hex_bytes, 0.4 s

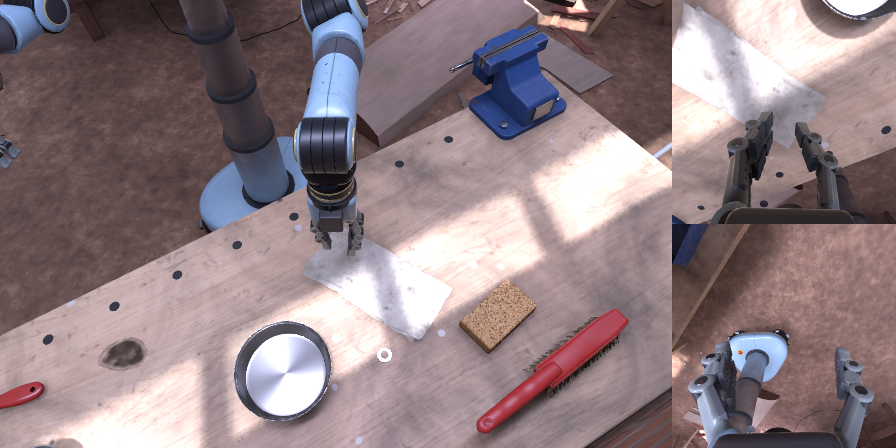R -753 646 603, 0 100 0, -96 0 28, 104. L -55 666 380, -1 100 -4, -100 -1 5, 28. Camera 1626, -8 85 53, 100 9 0

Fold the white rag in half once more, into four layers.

8008008008008008000007698C48087FA7C2B71BA7
